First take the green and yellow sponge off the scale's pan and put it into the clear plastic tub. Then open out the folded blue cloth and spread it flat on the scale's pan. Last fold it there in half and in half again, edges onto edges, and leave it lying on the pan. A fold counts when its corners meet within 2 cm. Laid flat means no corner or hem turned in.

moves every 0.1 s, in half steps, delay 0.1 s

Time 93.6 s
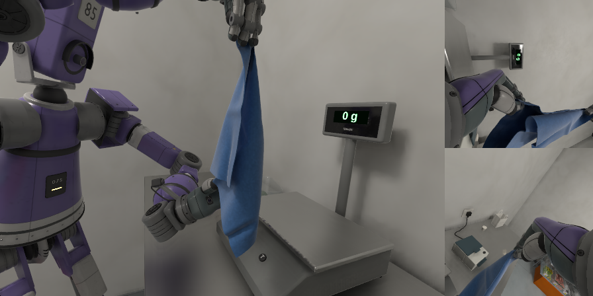C511 R507477323518595476557470424000t514541625i518552626m503548625r488547622e419465326 L509531343544439434419503442000t515457623i522446626m504449624r487453622e469552429

R516516492496482496500 L503480530522530511500e516452592
R518518500496482496500 L503482530522530511500e508450592
R520518509496482494500 L505480530522530511500
R522522511494482494500 L507480530522530513500
R522522511494482494500 L507480530524530513500
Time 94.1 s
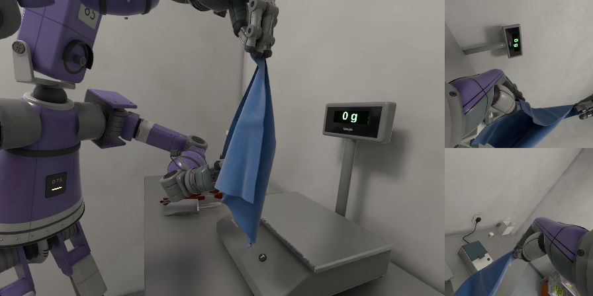C511 R512481323526593476567464435000t514541625i518551626m503548625r488547622e417467319 L509526350529458414406503466000t515457623i522446626m504449624r487453622e472539453

R522520513494482494500 L507478532526528507500
R520520513496482492500 L509478534530524503500
R520520513496484492500 L509478536534520501500
R522520513496482494500 L511476536536520499500
R524520513494482492500 L511476534534520499500
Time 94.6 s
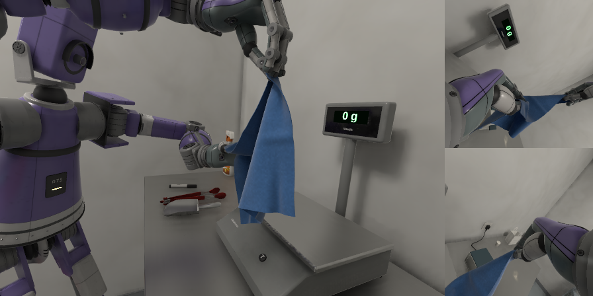C511 R518487326536590476574457448000t514541625i518551626m503548625r488547622e417470314 L510522358510483402401502490000t515457623i522446626m504449624r487453622e468524473

R524520513496484492500 L511476534534520499500e475432541
R520518513496486492500 L509480528530518499500e479418527
R516512510498488492500 L509482524524514499500e484418516
R514512508498488494500 L509482522522512499500e484420510
R518518508498488494500e502506496 L511484526526514499500e480420503
